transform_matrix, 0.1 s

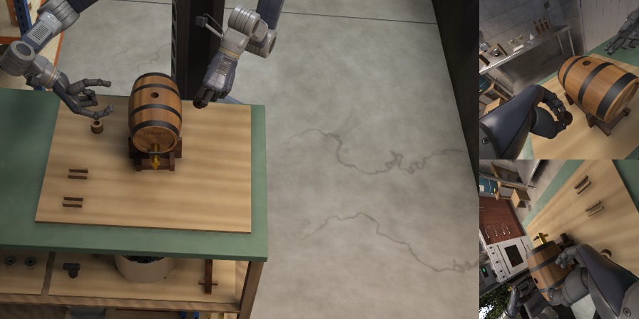R 429 -353 209, 3 100 0, 47 -2 -88, 52, tips 15 14 124, 23 80 125, 6 80 125, -10 40 66, -22 39 60. L 424 -102 160, -7 -29 -95, -91 41 -6, 11, tips 16 -33 124, 24 -59 125, 5 -60 125, -10 -42 56, -22 -42 51. Base. Camera 1606 -399 1543, -56 20 -80, 22 97 9
right matrix: 0.884 0.467 0.033 0.429 -0.028 -0.017 0.999 -0.353 0.467 -0.884 -0.002 0.209; gripper: 0.052; thumb: 0.015 0.014 0.124; index: 0.023 0.080 0.125; middle: 0.006 0.080 0.125; ring: -0.010 0.040 0.066; little: -0.022 0.039 0.060
left matrix: -0.413 -0.908 -0.067 0.424 -0.863 0.413 -0.289 -0.102 0.290 -0.062 -0.955 0.160; gripper: 0.011; thumb: 0.016 -0.033 0.124; index: 0.024 -0.059 0.125; middle: 0.005 -0.060 0.125; ring: -0.010 -0.042 0.056; little: -0.022 -0.042 0.051
base: 0.000 0.000 0.000

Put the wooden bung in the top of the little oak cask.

right matrix: 0.819 0.573 0.033 0.425 -0.027 -0.018 0.999 -0.357 0.573 -0.819 0.001 0.226; thumb: 0.015 0.013 0.124; index: 0.023 0.081 0.125; middle: 0.006 0.081 0.125; ring: -0.010 0.040 0.067; little: -0.020 0.039 0.059
left matrix: -0.376 -0.922 -0.096 0.426 -0.827 0.380 -0.415 -0.101 0.419 -0.076 -0.905 0.176; gripper: 0.000; thumb: 0.017 -0.050 0.119; index: 0.023 -0.051 0.122; middle: 0.006 -0.052 0.122; ring: -0.011 -0.042 0.056; little: -0.021 -0.042 0.051
